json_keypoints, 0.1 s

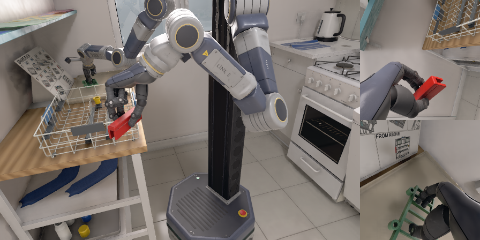R 280 -784 875, -1 0 -100, -19 -98 0, 42, tips 15 19 124, 24 76 125, 6 76 125, -10 42 56, -22 42 51. L 478 189 1080, 35 8 -93, -48 87 -11, 15, tips 16 -30 124, 24 -59 126, 7 -61 125, -10 -43 56, -22 -41 51. Base. Camera 648 627 1328, -52 -69 -50, -78 62 -6
{"right": {"points": [281.2, -783.8, 994.9, 286.1, -753.3, 874.9, 274.2, -814.0, 874.9], "thumb": [15.3, 18.8, 124.3], "index": [24.1, 75.6, 125.4], "middle": [6.2, 75.8, 124.8], "ring": [-10.1, 42.2, 56.3], "little": [-21.8, 41.9, 51.0]}, "left": {"points": [436.3, 179.3, 1191.7, 470.1, 203.6, 1077.9, 486.7, 173.5, 1081.6], "thumb": [15.6, -30.4, 124.2], "index": [24.4, -59.4, 125.9], "middle": [6.5, -60.7, 125.1], "ring": [-10.0, -42.5, 56.0], "little": [-21.7, -41.5, 51.3]}, "base": [0.0, 0.0, 0.000]}

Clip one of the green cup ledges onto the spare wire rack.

{"right": {"points": [291.5, -766.4, 1028.8, 295.5, -743.2, 908.8, 285.3, -789.1, 908.8], "thumb": [16.3, 33.6, 121.4], "index": [23.4, 68.1, 124.3], "middle": [6.0, 68.8, 123.2], "ring": [-10.6, 41.7, 56.9], "little": [-21.5, 41.9, 50.9]}, "left": {"points": [436.3, 180.0, 1191.7, 473.6, 197.8, 1078.6, 483.2, 180.3, 1080.8], "thumb": [18.2, -51.5, 117.1], "index": [21.4, -45.4, 120.9], "middle": [5.7, -52.2, 121.2], "ring": [-10.2, -42.8, 55.6], "little": [-21.1, -41.0, 51.8]}, "base": [0.1, 0.1, 0.000]}
